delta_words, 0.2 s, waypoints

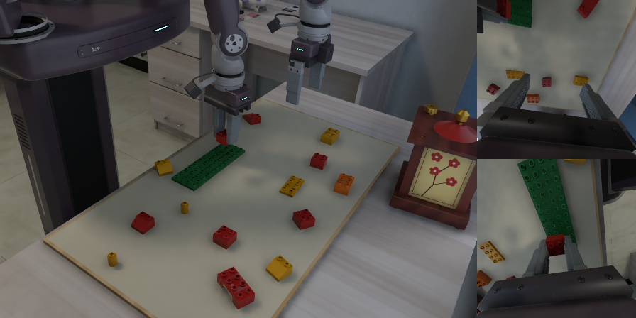R -3 509 835, 0 100 0, -74 0 67, 31. L 170 414 885, 0 100 0, 58 0 81, 94. Base. Camera 583, 3 57 82, 100 -5 0

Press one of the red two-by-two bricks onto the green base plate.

R right 3 down 7 away 16 ccw 6 close 10 L right 0
